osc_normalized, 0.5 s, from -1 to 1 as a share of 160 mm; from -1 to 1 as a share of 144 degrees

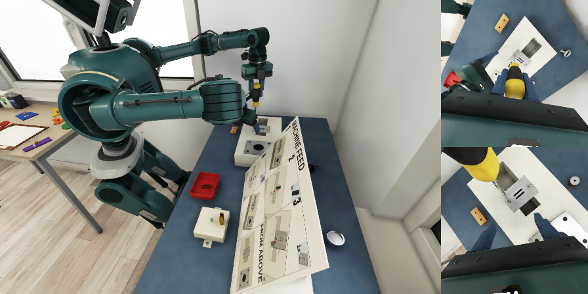R 482 21 99, 37 34 -86, 67 -74 0, 80. L 519 63 227, 0 0 -100, 99 14 0, 29. Base. Camera 316 -705 577, 4 79 -62, 99 -10 -7

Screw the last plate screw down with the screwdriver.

[0.000, 0.000, 0.000, 0.000, 0.000, 0.000, -0.46, 0.001, -0.004, -0.053, 0.000, 0.001, -0.127, 1.00, 0.000, 0.000, 0.000]
